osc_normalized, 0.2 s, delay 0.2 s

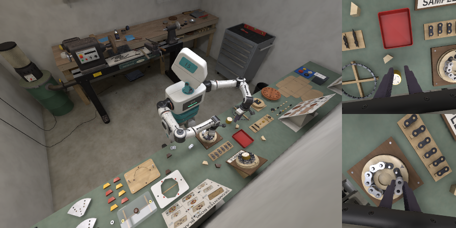R 395 21 930, 0 0 -100, 72 -70 0, 23. L 423 314 1007, 0 0 -100, 1 -100 0, 32. Base. Camera 757 -598 2095, -52 32 -79, 54 84 -1

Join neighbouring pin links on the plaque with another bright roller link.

[0.000, 0.000, -0.016, 0.000, 0.000, 0.000, 0.72, 0.000, 0.000, 0.000, 0.000, 0.000, 0.000, 0.50, 0.000, 0.000, 0.000]
